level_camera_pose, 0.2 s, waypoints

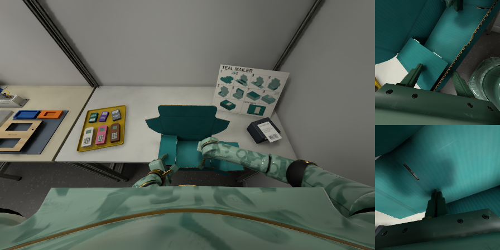R 113 669 270, 10 93 36, -96 0 27, 2. L -92 616 177, 19 75 63, 33 56 -76, 73. Base. Head 0 57. Camera 1547, 0 84 54, 100 0 0
R528667318510593536404500527002 L477654294519575563533556424073 B500500500 E500500

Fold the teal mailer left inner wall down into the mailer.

R528669317510593535404500528000 L477656294519576562533555423072
